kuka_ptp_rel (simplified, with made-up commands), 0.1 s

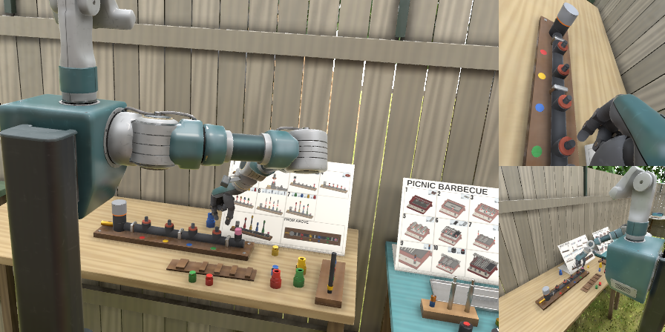R joints 81 63 -107 99 107 -34 -41, 510 -194 116, 1 1 -100, 46 89 2, 17, tips 15 24 124, 15 70 126, 6 43 74, -10 40 66, -21 39 60. Torso joints 820. Base. Camera -869 -567 745, 93 20 -30, 22 -97 5

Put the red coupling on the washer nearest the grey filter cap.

PTP_REL {A1 -0.59, A2 2.77, A3 0.57, A4 1.04, A5 0.79, A6 -1.13, A7 -2.36}
GRIP(17.8)
